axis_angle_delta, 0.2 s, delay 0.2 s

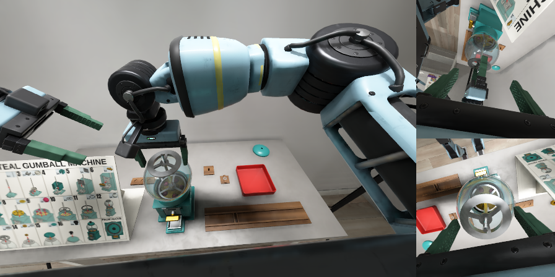R 367 95 272, 0 0 -100, 2 100 0, 104. L 359 236 371, 11 -66 -74, 99 17 0, 99. Base. Camera 117 -7 574, 74 -6 -67, -8 -100 0

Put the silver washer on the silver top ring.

right position: 0.1 -0.1 1.5; gripper: 10.7
left position: 0.0 0.0 0.0
base: 0.0 0.0 0.0
